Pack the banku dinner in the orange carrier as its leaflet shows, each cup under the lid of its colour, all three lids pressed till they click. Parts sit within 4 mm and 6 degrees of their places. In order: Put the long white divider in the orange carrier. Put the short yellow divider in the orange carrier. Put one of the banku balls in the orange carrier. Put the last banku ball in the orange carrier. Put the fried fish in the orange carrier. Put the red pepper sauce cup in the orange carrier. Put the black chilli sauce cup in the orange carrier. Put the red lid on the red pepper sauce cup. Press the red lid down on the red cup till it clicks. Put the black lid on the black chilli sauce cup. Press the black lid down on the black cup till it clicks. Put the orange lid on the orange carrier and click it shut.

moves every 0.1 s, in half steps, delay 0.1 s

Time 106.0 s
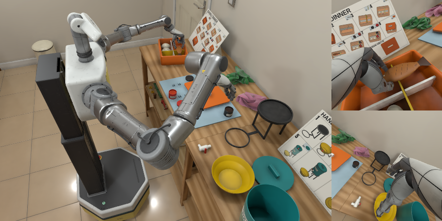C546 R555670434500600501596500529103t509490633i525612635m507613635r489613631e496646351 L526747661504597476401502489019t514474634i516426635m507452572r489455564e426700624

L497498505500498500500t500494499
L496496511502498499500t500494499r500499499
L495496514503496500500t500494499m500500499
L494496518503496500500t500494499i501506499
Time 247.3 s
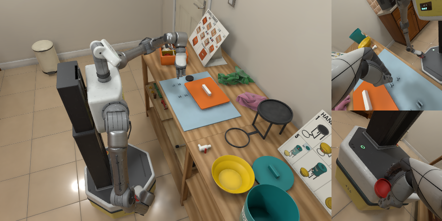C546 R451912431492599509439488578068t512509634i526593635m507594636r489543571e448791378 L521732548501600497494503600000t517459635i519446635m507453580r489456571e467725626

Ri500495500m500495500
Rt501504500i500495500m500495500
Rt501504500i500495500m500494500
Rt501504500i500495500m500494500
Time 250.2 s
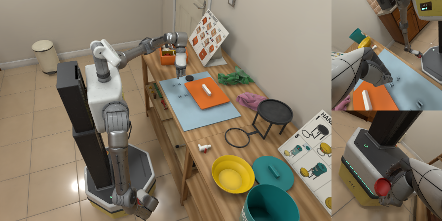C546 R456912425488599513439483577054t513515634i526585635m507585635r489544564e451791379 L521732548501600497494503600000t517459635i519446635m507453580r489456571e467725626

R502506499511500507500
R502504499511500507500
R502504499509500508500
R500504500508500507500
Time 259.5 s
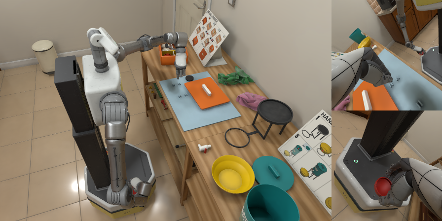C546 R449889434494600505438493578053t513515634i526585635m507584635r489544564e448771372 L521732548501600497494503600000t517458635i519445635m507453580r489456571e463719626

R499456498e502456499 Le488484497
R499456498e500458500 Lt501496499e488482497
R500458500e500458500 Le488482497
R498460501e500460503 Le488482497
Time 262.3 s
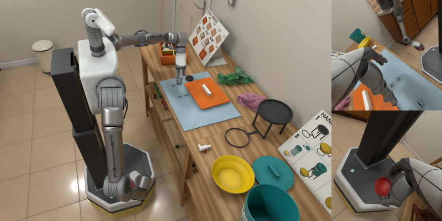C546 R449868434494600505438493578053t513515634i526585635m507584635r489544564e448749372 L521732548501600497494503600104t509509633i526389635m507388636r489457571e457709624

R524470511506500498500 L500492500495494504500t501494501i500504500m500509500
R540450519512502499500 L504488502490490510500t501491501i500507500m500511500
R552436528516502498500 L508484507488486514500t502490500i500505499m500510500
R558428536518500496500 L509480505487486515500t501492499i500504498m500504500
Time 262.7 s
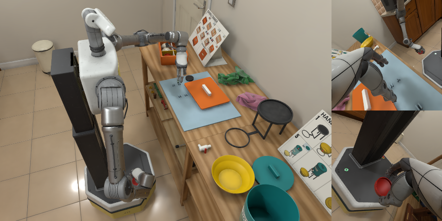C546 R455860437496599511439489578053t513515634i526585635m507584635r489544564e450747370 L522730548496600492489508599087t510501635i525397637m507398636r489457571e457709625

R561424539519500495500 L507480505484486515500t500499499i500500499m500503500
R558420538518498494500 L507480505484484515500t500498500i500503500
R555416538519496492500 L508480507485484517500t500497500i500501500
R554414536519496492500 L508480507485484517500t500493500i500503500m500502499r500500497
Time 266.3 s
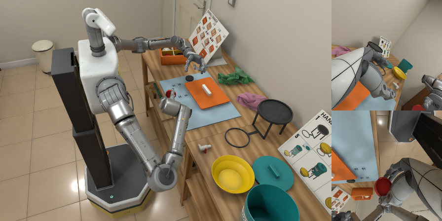C546 R510724498518501598461592506053t513515634i526585635m507584635r489544564e499718365 L543708533477526406404511526075t511495634i525403636m507404636r489457571e451721621

R564474546512504457500
R569474550512508457500
R574476552512510460500
R575478550512512463500
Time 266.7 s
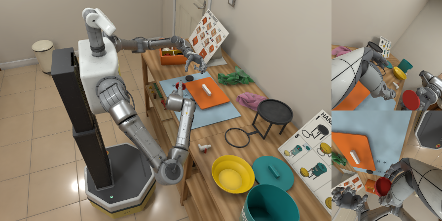C546 R525717508519486597492598516053t513515634i526585635m507584635r489544564e505722374 L543708533477526406404511526075t511495634i525403636m507404636r489457571e451721621

R573482544511514469500
R557486534507512477500
R536490523505508486500
R516496510502506493500
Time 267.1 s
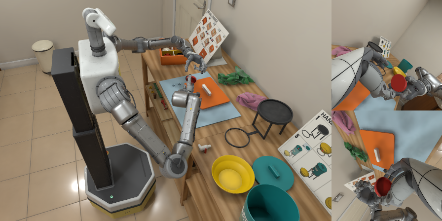C546 R539713517522475594515596522053t513515634i526585635m507584635r489544564e510727384 L543708534477526406404511526075t511495634i525403636m507404636r489457571e451721621

R502500503
hold
hold
hold
hold
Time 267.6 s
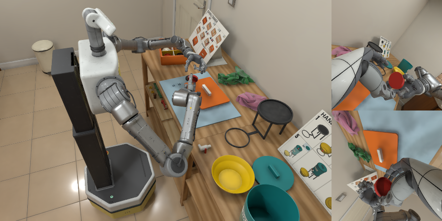C546 R541713518523474594517596522053t513515634i526585635m507584635r489544564e511728386 L543708534477526406404511526075t511495634i525403636m507404636r489457571e451721621

hold
R496498498 L498498497
hold
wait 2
L496502485499498498500i500499500
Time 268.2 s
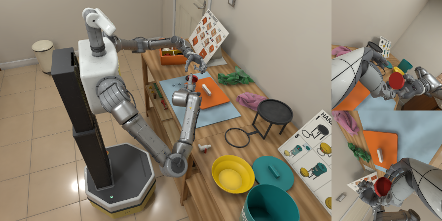C546 R541713518523474594517596522053t513515634i526585635m507584635r489544564e510728386 L543708533477526406404511526075t511495634i525403636m507404636r489457571e451721621

L495504471t500495500i500502500m500502500r500500499e505502496
L494506464500498500500t500499500i500501500m500501500r501500500
L493508462500498500500t500498500m500501500r501500500
R497498500 L493508465t500501500i500501500r500500501
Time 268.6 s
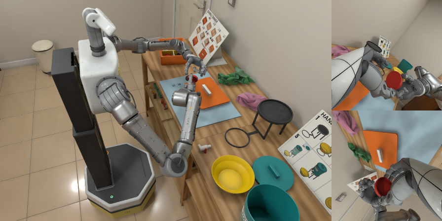C546 R541713518523474594517596522053t513515634i526585635m507584635r489544564e510728386 L542710527478526406404511525072t512492634i525404636m507405636r490457571e452721621

L493506468499498498500r499500500
L493506472
L494504479
L496500488
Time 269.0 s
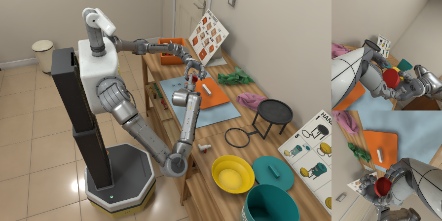C546 R541713518523474594517596522053t513515634i526585635m507584635r489544564e510728386 L541711521479525406404512524072t511493634i525405636m507405636r489457571e453723619

L496498495
hold
hold
L498500501t500499500i500501500m500502500
L498500504t501495500i500504500m500505500
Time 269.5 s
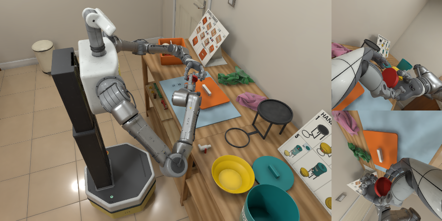C546 R541713518523474594517596522053t513515634i526585635m507584635r489544564e510728386 L541711520479525406404512524072t511493634i525405636m507405636r489457571e453723619

Lm500505500
Lt501496500i500504500m500505500
Lt501496500i500504500m500505500
Lt501496500i500504500m500505500
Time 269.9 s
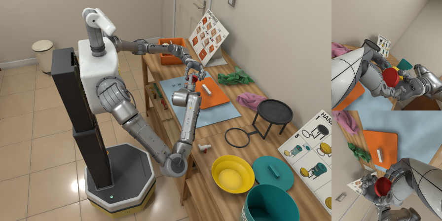C546 R541713518523474594517596522053t513515634i526585635m507584635r489544564e510728386 L541712521479525405404512524062t512488634i525409636m507410636r489457571e453723619

Lt500501500i500505500m500505500
Li500505500m500506500
Lt500501500i500505500m500506500
Li500505500m500500499
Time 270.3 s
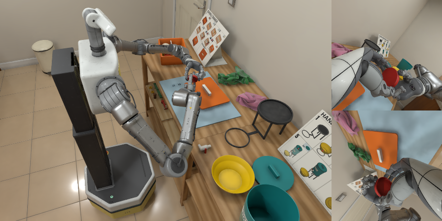C546 R541713518523474594517596522053t513515634i526585635m507584635r489544564e510728386 L541712521479525405404512524056t512488634i525415636m507417636r489457571e453723619

Lt500499500i500501500m500501499
Lt500494500i500501500m500503499r500500499
Lt501491499i500503499m500506499r500500497
Lt500492499m500505499r500500497
Lt500492499i500504499m500506499r500500497
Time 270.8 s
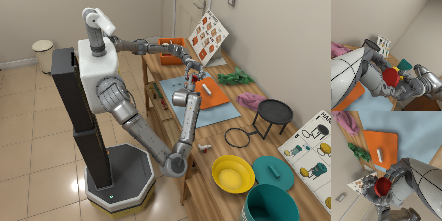C546 R541713518523474594517596522053t513515634i526585635m507584635r489544564e510728386 L541712521479525405404512524054t512487634i525417636m507418635r489456570e453723619

Lt500493500r500500497
Lt500493500r500500497
Rt501505499i499498500m500499500 Lt500492500m500505499r500499497
Rt500502500i500499500
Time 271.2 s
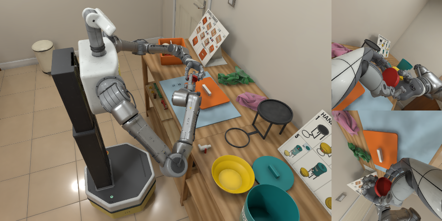C546 R541713518523474594517596522053t513515634i526585635m507584635r489544564e510728386 L541712521480525405404512524053t512487634i526417635m507418635r489456566e453723619

Rt500499500i500501500m500501500 Lt500492500r500499498
hold
Rt500499500i500501500m500501500 Lt500492499r500499498
Rt500499500i500501500m500501500
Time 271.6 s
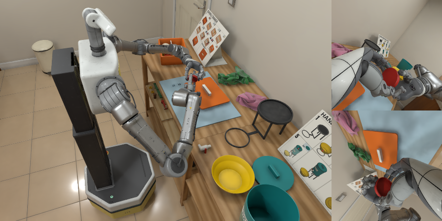C546 R541713518523474594517596522056t512513634i526586635m507585635r489544564e510728386 L541712521479525406404512524053t512487634i526417635m507418635r489455563e453723619

Rt500497500i500503500m500503500
Rt499495500i500506500m500507500r500500502
Ri500506500r500499504
Rt500498500r500499505
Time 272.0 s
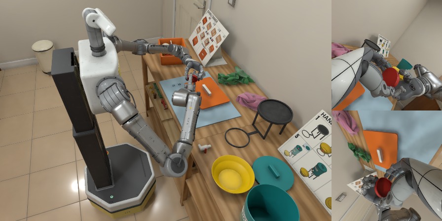C546 R541713518523474594517596522065t512509634i526591635m507590635r489544565e510728386 L541712521479525406404512524053t512487634i526418635m507418635r489454562e453723619

Rr500499504
Ri500500501r500500503
hold
Rm500501500
hold
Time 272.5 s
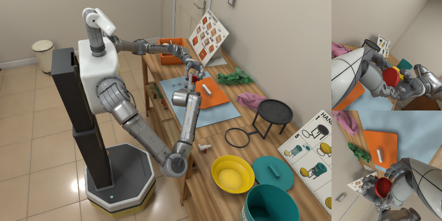C546 R541713518523474594517596522068t512508634i526593636m507592635r489543571e510728386 L541712521479525405404512524053t512487634i526418635m507418635r489454562e453723619

hold
R495502487 L500494513
R491504469 L503490530
R489506447497500500500 L505488549503500500500
R491508433494500502500 L504486563504500499500
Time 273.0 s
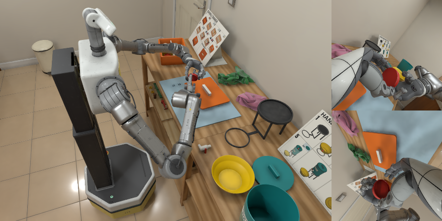C546 R540714515523474594517596522068t512508634i526593636m507593635r489543571e509727383 L542711524480525405404512524053t512487634i526418635m507418635r489454562e452722619

R498498423487500503500 L496488576510502497500
R509486417478498504500e496404427 L488494585516504495500
R521476420469498506500e509386440 L478502588524506491500
R532470427465500507500 L466506590530506489500
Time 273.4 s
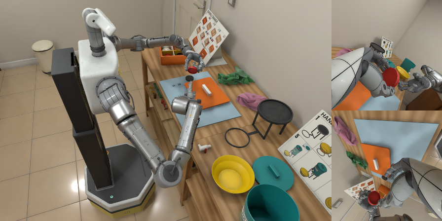C546 R540714498524485596514598512068t512508634i526593636m507593635r489543571e504714367 L542709540480533408404512526053t512487634i526418635m507419635r489454562e447718624

R536466429462500507500 L460508592534506488500
R533466428462500507500 L458510592534508488500
R532464427463500508500 L459510593534508488500
R533466428463500508500 L460512592534508488500e459454529
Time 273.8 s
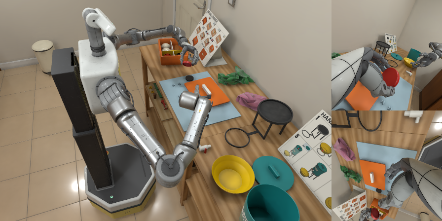C546 R547709482524513596508599485068t512508634i526593636m507593635r489543571e506691359 L534712560480555419406513532053t512487634i526418635m507419635r489454562e438710632

R536466429462500510500 L462514591535508490500
R537464430462500510500 L462514591535506490500
R537464430462500507500 L460514592534506488500
R533464431462500507500 L458514592534508488500
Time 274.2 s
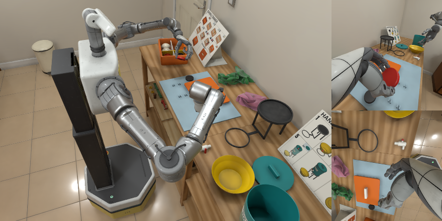C546 R554704466522540589502591459068t512508634i526593636m507593635r489543571e507676357 L527716581482575436409512540053t512487634i526418635m507419635r489454562e428700638

R529468437466500509500 L459512590535506490500
R526472446471500508500 L461514589535506490500
R520482464478500504500 L459516588534508488500
R513488477486500501500 L459514590534506488500
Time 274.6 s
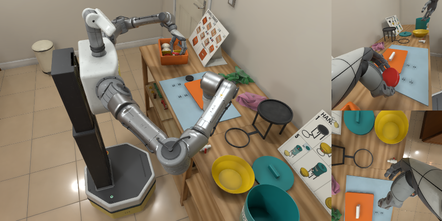C546 R561698452518561577497578438068t512508634i526593636m507593635r489543571e509668359 L518720601487590457412509546053t512487634i526418635m507419635r489454562e418693641

R506492485491500502500 L461516586533506490500
R504494489493500501500 L463518582531506491500e464470503
R502498493 L467524574528504493500
R500498497 L470528569525504493500
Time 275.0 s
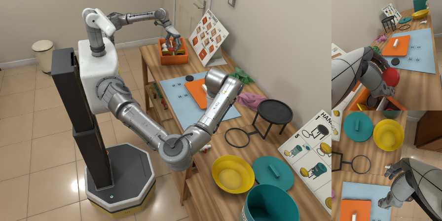C546 R563697448517568572496573432068t512508634i526593636m507593635r489543571e511666361 L511725622494598480415505552053t512487634i526418635m507419635r489454562e407686642

L473532562521504494500
L478532556518504494500
L482528545515502496500
L485522532510502497500
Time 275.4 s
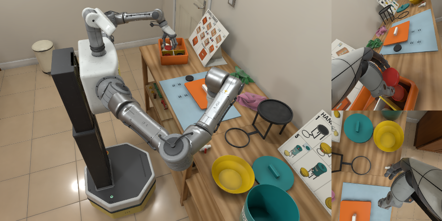C546 R563696448518568571496573431068t512508634i526593636m507593635r489543571e511666361 L506732636498600495416501555053t512487634i526418635m507419635r489454562e401685641

L491510515
L495502504503500500500
L499498498
hold
